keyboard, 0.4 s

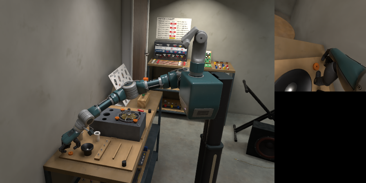R -367 804 1061, -10 99 14, -80 0 -60, 25, tips 17 19 107, 16 74 108, 7 44 74, -10 40 66, -21 40 59. Base. Camera 836, 1 37 93, 100 -2 0

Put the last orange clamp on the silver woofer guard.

> d1 w1
